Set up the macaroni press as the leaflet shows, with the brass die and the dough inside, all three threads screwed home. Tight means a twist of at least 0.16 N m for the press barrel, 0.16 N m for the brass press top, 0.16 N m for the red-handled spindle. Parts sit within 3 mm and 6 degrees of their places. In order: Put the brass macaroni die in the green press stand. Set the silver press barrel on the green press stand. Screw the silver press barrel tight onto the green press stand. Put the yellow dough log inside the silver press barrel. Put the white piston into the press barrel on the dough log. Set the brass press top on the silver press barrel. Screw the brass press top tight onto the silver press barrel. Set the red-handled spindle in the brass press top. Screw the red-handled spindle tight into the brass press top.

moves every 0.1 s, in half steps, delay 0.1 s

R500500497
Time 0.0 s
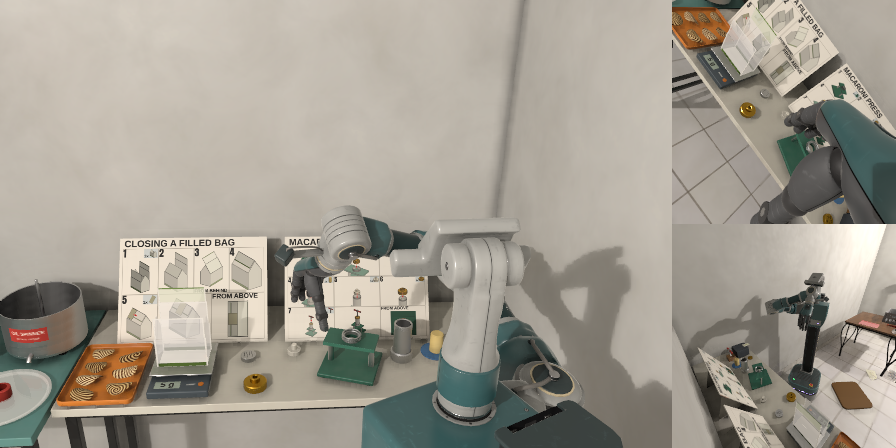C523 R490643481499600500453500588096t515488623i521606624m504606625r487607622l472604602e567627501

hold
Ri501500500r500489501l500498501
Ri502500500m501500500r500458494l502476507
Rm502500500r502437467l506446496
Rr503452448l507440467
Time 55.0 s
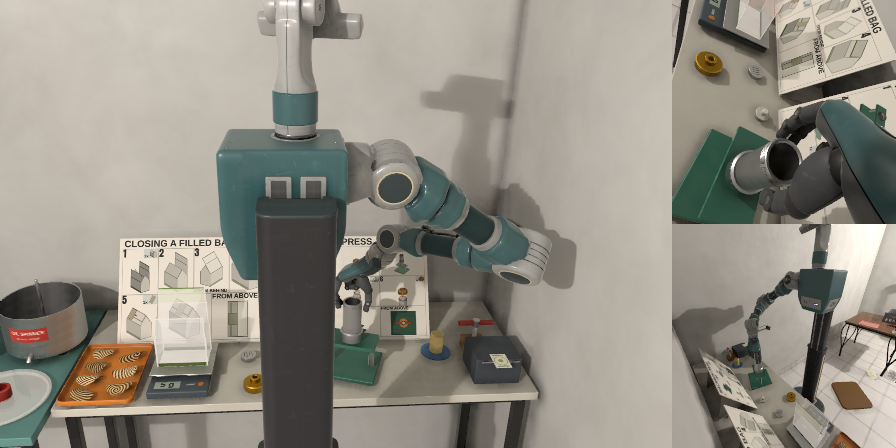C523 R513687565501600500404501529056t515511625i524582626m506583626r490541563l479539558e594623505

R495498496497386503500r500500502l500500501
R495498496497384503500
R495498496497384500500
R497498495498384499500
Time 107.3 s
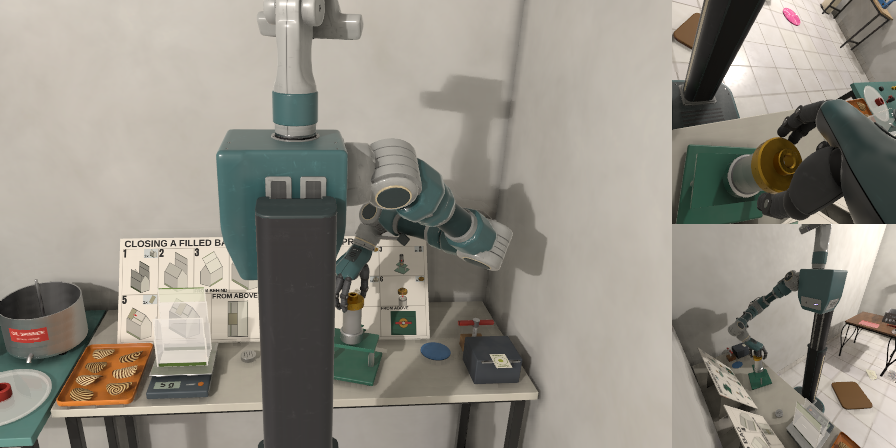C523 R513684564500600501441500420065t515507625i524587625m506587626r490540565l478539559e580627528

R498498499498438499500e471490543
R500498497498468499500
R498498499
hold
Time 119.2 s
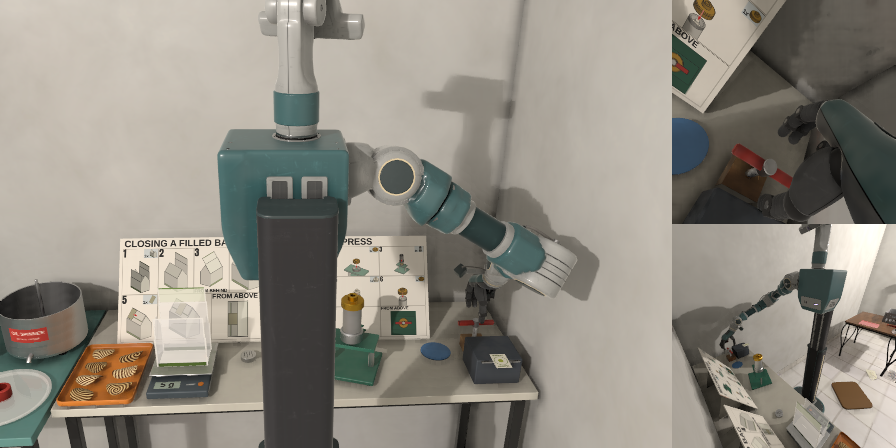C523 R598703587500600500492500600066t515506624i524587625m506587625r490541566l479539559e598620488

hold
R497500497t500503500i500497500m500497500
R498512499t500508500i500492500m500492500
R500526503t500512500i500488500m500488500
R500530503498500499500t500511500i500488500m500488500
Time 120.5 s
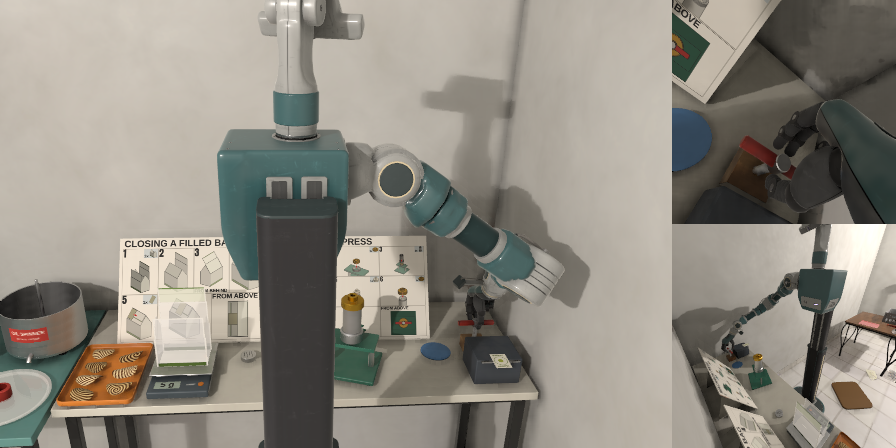C523 R599712588500600500492500600027t515526624i524569625m506569624r490540566l479539559e594626490

hold
hold
Ri500501500
Rt500499500
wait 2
Rt500504500i500496500m500497500
Rt500506500i500494500m500495500
Ri500493500m500495500
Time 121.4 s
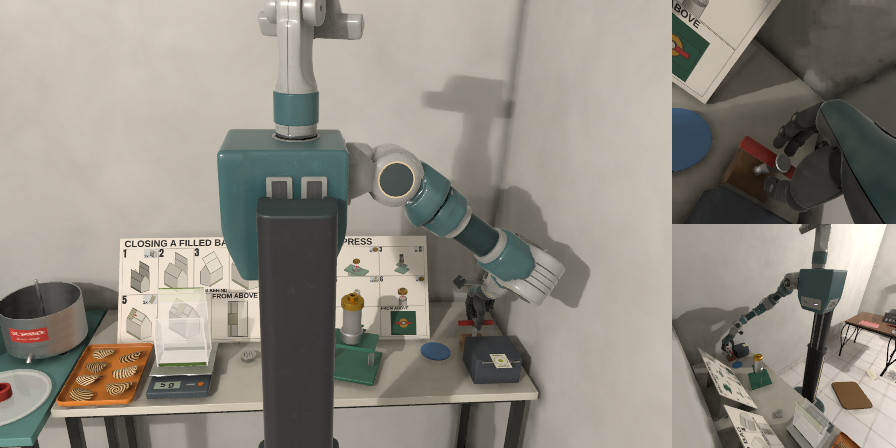C523 R599712588500600500492500600029t515525625i524569626m506569625r490540566l479539560e594626490

Rt500505500i500493500m500495500
Rt500504500i500493500m500495500
Rt500505500i500493500m500495500
Rt500500499i500498499m500495500
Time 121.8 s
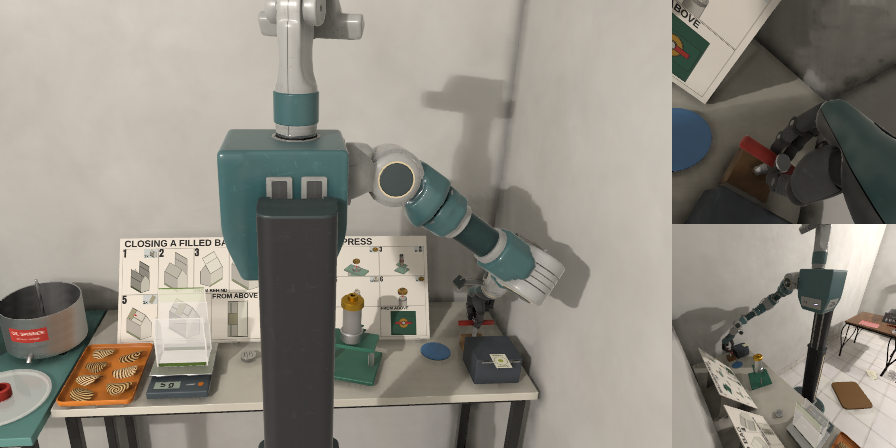C523 R599712588500600500492500600016t515531625i524561626m506562625r490540566l479539560e594626490

Rt500505498i499496498m500498499
R497498497t501515495i498493497m500496497r500500498l500500498
Rt502523493i498490497m500493496r500500497
Rt503523492i498488496m500491495l501500497
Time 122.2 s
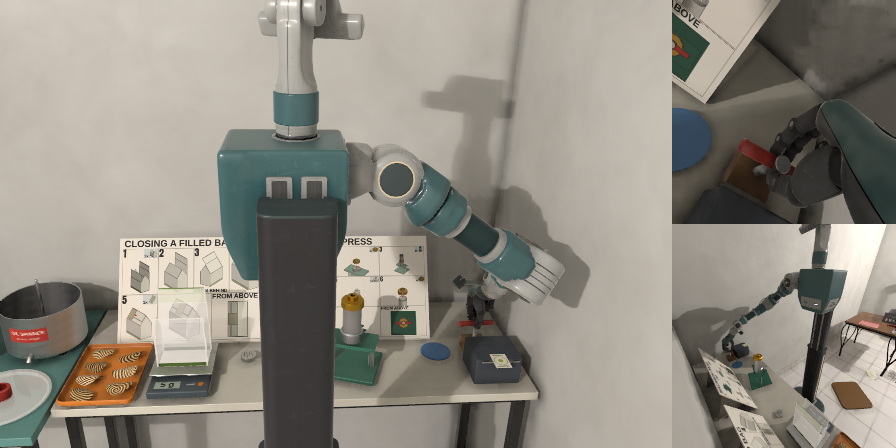C523 R599712588500600500492500600014t515530624i524559625m506560625r490540566l479539559e594626490

R497494497m499490496r500500497
R497480497r500500497l501501498
R497458497r500500497l500500498
R494426498501498498500r500500497l500500498
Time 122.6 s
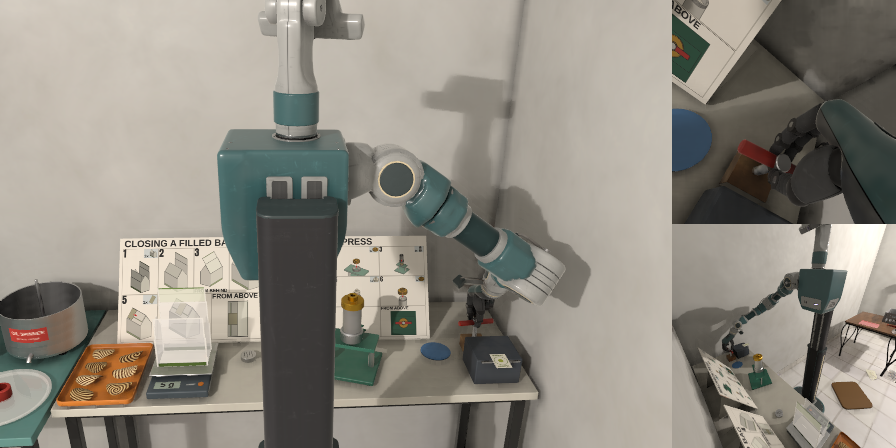C523 R599710587500600500492500600012t514532624i524558626m506560625r491540562l479540556e595625490

R485402495500490500500
R455406491500462500500m500490495r499500497l500501498
R423426482499434502500
R408438479499420502500
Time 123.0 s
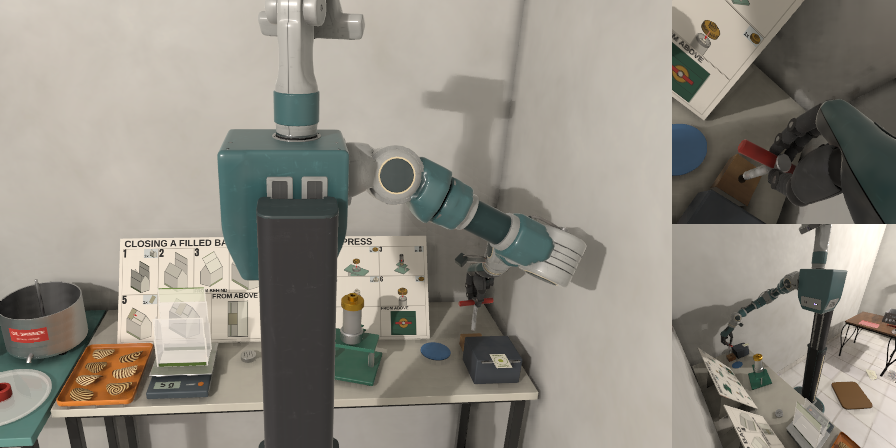C523 R595693586501600500480500598012t514533624i524558626m506560625r490540559l479540553e602612487

R405440479499416502500t504521493r500501499l500501498
R405442476499414502500
R405440476499414502500
R405442476499414502500r500501499
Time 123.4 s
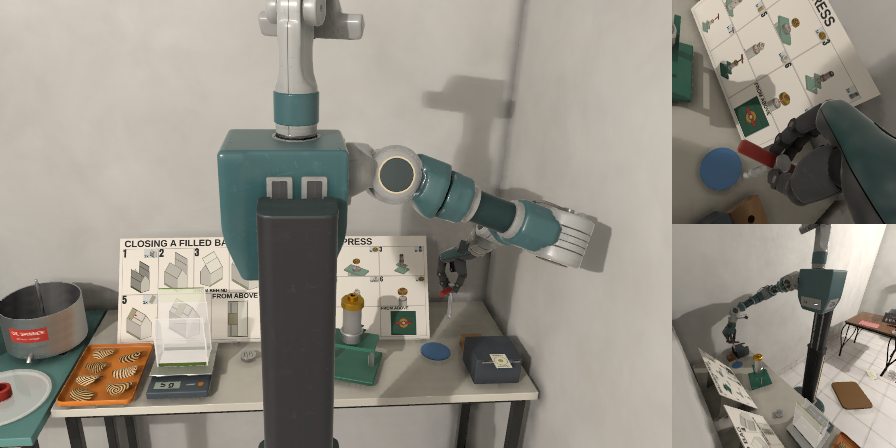C523 R576681581501600500428501569012t515532624i524558626m506560625r490541557l478541551e605606490

R405442476499414502500
R405442476497414503500
R405440476497416503500r500502499
R403442478499416502500
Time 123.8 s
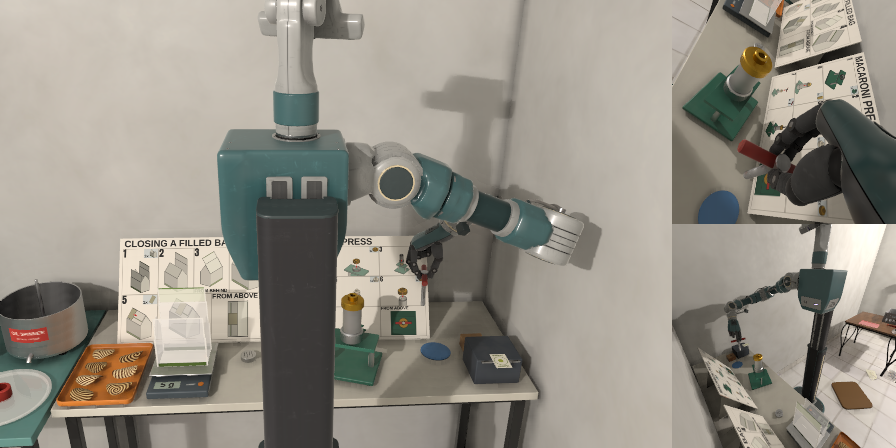C523 R557669576501600501401501514012t515532624i524558626m506560625r490542556l478541551e602609498

R403442478499414502500
R403442478497414500500
R403442478497414500500e448522598
R403446478499414502500e453492604
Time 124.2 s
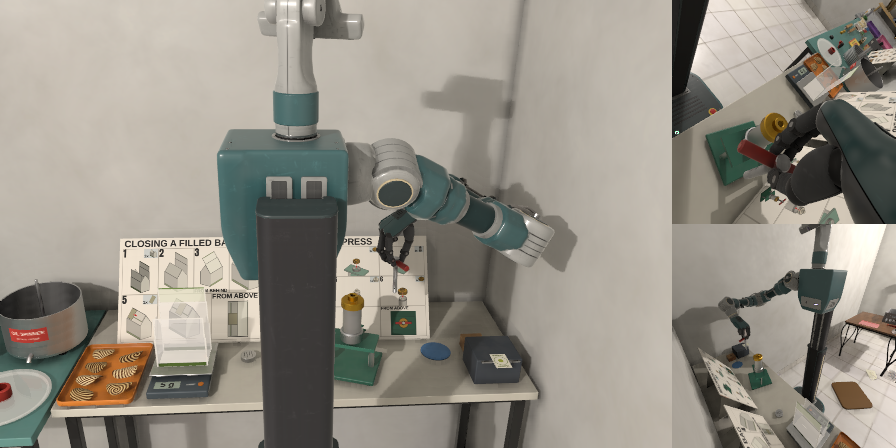C523 R537656571501600501412501453012t515532624i524558626m506560625r490543556l478541551e594617515

R406454477499416502500e455470604
R415478480499424502500e455468593
R429504481497438500500e456472576
R455522488497462500500e474478546
